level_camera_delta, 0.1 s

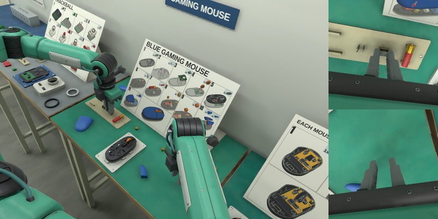R 88 634 393, 0 100 0, 50 0 -87, 23. L -177 649 701, 0 100 0, 75 0 -66, 14. Camera 1478, 5 67 74, 100 -7 0

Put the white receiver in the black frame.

R500500500 L500500500500500500497
